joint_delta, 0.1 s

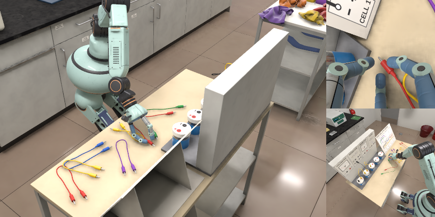R joints 46 38 107 125 32 37, 475 -413 31, 71 -23 -66, -63 21 -75, 25, tips 0 -20 147, 18 10 147, -18 10 147. Torso joints 205. Base. Camera 1004 -1303 984, -37 70 -61, 88 48 2

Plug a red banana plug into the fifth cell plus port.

R499508498510503490499i500500500m500500500 B500500500
